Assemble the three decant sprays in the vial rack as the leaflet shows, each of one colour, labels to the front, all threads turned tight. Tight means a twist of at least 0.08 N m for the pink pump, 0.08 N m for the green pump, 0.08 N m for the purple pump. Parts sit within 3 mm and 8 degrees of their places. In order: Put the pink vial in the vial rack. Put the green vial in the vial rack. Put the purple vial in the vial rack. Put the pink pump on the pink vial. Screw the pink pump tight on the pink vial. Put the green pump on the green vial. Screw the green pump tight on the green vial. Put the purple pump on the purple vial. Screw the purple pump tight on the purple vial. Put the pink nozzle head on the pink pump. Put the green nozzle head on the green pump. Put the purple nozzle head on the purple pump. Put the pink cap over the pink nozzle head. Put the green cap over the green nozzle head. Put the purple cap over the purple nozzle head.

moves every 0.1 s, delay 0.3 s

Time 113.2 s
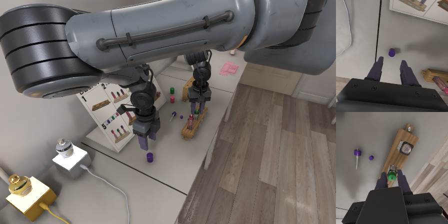C540 R536643421501600501598498519029e530530482 L483635365501600500547500588046e464523306

R500500501500470500500
R500500501500490499500
hold
R500499499500500500500
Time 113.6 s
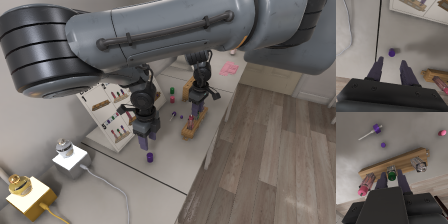C540 R536643421500600502556499583029e527526479 L483635365501600500547500588046e464523306

hold
R500500500500500500496
hold
R500500500500500500496
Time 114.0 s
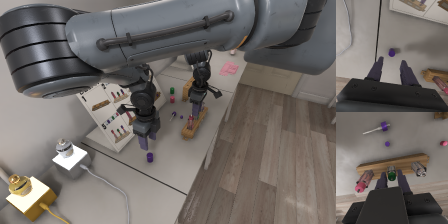C540 R536643422501600502548498588029e527525478 L483635365501600500547500588046e464523306

hold
R500500500500500500496
hold
R500500500500500500496
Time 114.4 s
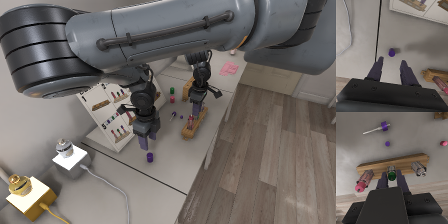C540 R536643422501600502548498588025e527525478 L483635365501600500547500588046e464523306

hold
R500500500500500500496
hold
R500500500500500500496
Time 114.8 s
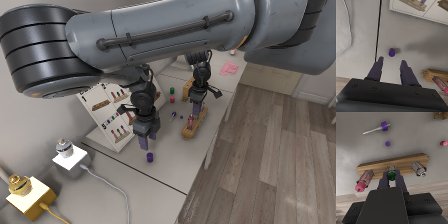C540 R536643422501600502548498588019e527525478 L483635365501600500547500588046e464523306

R500500500500500500505
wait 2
R500500500500523500500
R500500500500545500500
R500500500500552500500
R500501500500553500500
R500501500500553500500
R500500500500553500500
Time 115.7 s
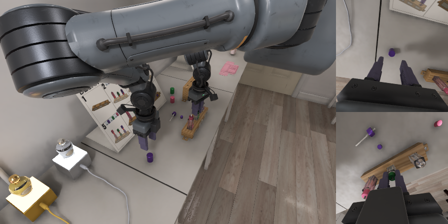C540 R536643421501600501581498559019e528528481 L483635365501600500547500588046e464523306

R500501500500553500500
R500501500500553500500
R500501500500553500500
R500501500500553500500
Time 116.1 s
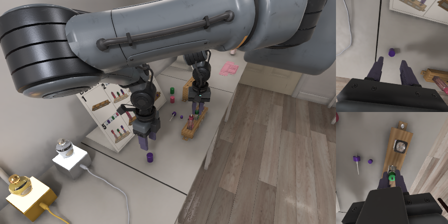C540 R535643421502600500598498482019e533536485 L483635365501600500547500588046e464523306

R500501500501552500500
R500501500501552500500e507512502
R500501500500553500500
R500501500500553500500
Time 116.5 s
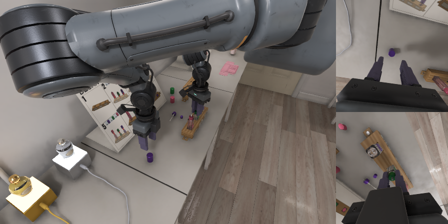C540 R535643421502600498555498416019e538542489 L483635365501600500547500588046e464523306

R500501500500553500500e503505500
R500501501501553500500e498499499
R500501501500553500500e500500500
R500501501500552500500e499499499
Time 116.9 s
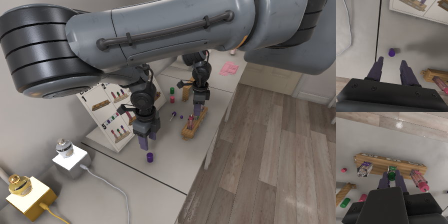C540 R535643421500600498477498403019e542548490 L483635365501600500547500588046e464523306

R500501501500552500500
R500501500501553499500e498499498
R500502500501553499500e497498498
R500502500500553500500e501503500
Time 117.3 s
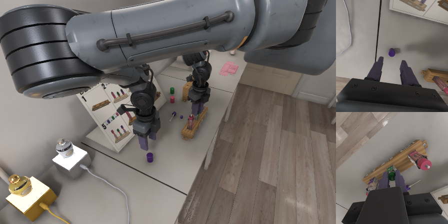C540 R535643422498600498414498449019e542548490 L483635365501600500547500588046e464523306

R500502500500553500500e500501500
R500502500500553500500
R500502500500553500500e500500500
R500501501500553500500e499498500
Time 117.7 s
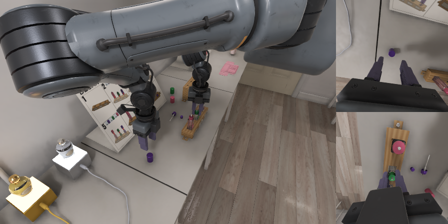C540 R535643422498600500404498528019e542548490 L483635365501600500547500588046e464523306

R500501501500552500500
R500501500500549500500
R500501500500531500500
hold
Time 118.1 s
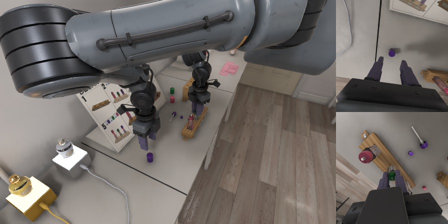C540 R535643422499600501454498589019e542548490 L483635365501600500547500588046e464523306

hold
hold
R500501500500500500515
R500501500500500500510
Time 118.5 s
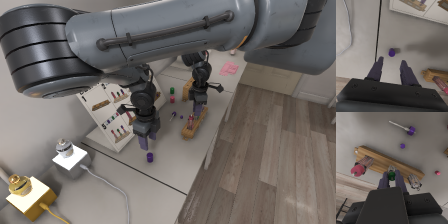C540 R535643422499600502489498599019e545552491 L483635365501600500547500588046e464523306

hold
hold
R500501500
hold
hold
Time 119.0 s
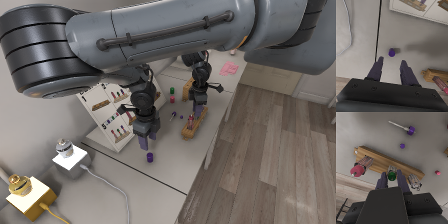C540 R535644422499600502490498599034e545552491 L483635365501600500547500588046e464523306

hold
R500500500500477500500e494492498
R500500500500455500500
R500500500500447500500
R500500500500447500500e490487497
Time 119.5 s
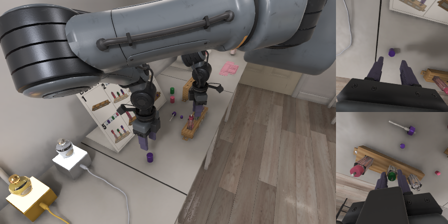C540 R535644422499600502485498599029e545552491 L483635365501600500547500588046e464523306

R500500500500447500500
R500500500500447500500
R500500500500447500500e490485495
R500500500500448500500
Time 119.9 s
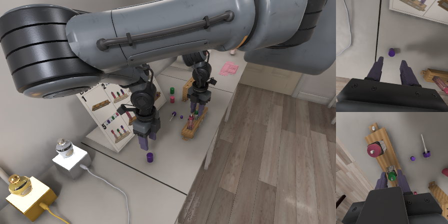C540 R535644422498600501419498558029e541547490 L483635366501600500547500588046e464523306

R500500500500448500500
R501500500500447500500e489484493
R501500500500447500500
R500500500500447500500
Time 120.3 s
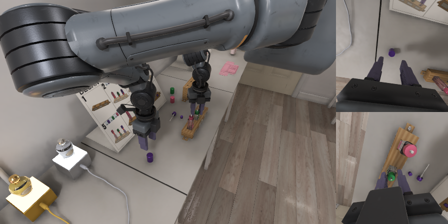C540 R534644422498600499402498481030e536540487 L483635365501600500547500588046e464523306

R500500500500447500500
R500500500500447500500e496494496
R500500500500448500500
R500500500500448500500e500500500
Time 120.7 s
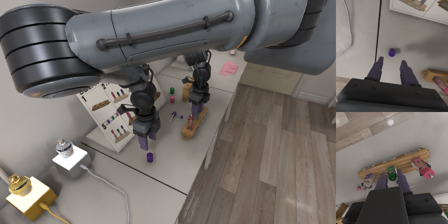C540 R535644421499600498446498416029e532534484 L483635365501600500547500588046e464523306

R499500500500447500500
R500500501500447500500e501501501
R500500500500447500500
R501501500500447500500e501502502
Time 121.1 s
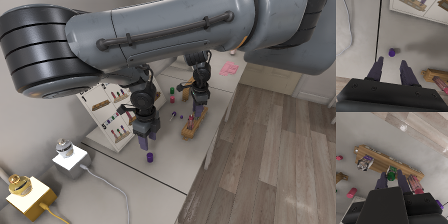C540 R535644421501600498524498403030e530532482 L483635365501600500547500588046e464523306

R500500500500447500500
R500500501500448500500e501500502
R499500500500447500500e501501501
R500500500500447500500e502503502
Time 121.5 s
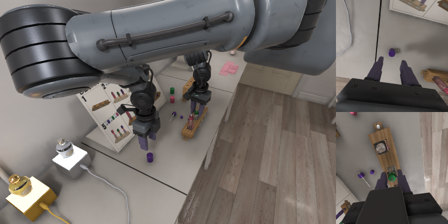C540 R535644421502600500587498450029e530532482 L483635365501600500547500588046e464523306

R500500500500447500500
R500500500500447500500
R499500499500447500500
R500501499500452499500
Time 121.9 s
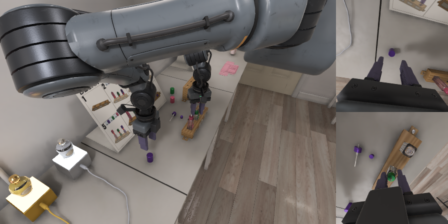C540 R536644421501600501596498529029e530532482 L483635365501600500547500588046e464523306

R501500500500470499500
hold
R500500501
hold
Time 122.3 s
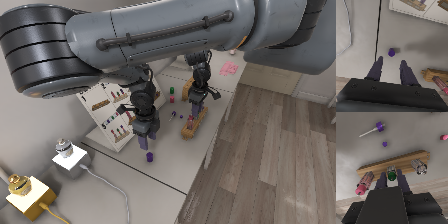C540 R536644421501600502551498586029e527526478 L483635365501600500547500588046e464523306

R500500500500500500496
hold
R500500500500500500496
hold
R500500500500500500496
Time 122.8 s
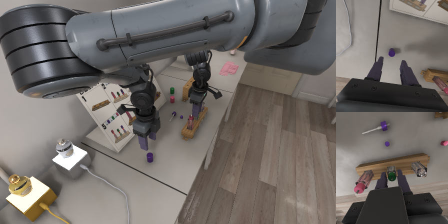C540 R536644422501600502548498588029e526525477 L483635365501600500547500588046e464523306

hold
R500500500500500500496
hold
R500500500500500500496
hold
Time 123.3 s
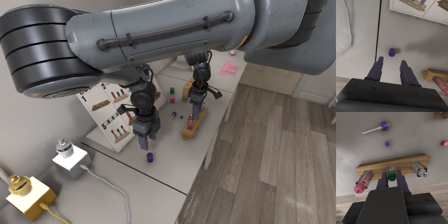C540 R536644422501600502548498588025e526525477 L483635365501600500547500588046e464523306

R500500500500500500496
hold
R500500500500500500505
hold
R501501500500500500505
R501501500500500500505
R500500500500504500500
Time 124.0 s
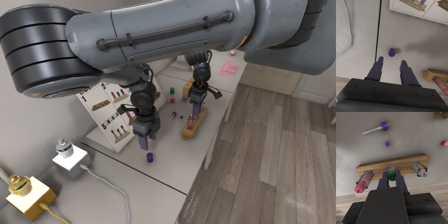C540 R535644421501600502548498588019e526525477 L483635365501600500547500588046e464523306

R500501500500523500500
R501501500500543500500
R501501500500552500500
R500501501500554500500
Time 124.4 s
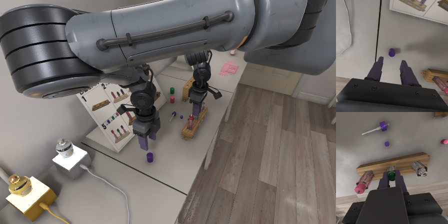C540 R536644421501600502554498584019e526525478 L483635365501600500547500588046e464523306

R500500500500554500500
R500500500500554500500
R500501500500553500500
R500501500500553500500
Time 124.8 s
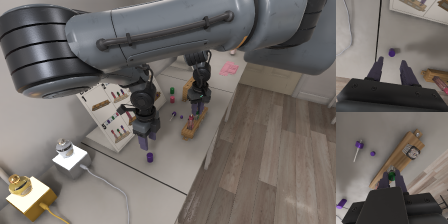C540 R535644421502600501598498521019e530532483 L483635365501600500547500588046e464523306

R500501500500554500500
R501501500500554500500
R500501500500554500500e509513504
R500501500500554500500
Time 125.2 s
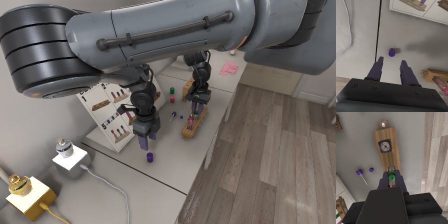C540 R535644421502600499582498443019e535539487 L483635365501600500547500588046e464523306

R500501500500554500500
R501501500500550500500
R501502500500531500500
hold
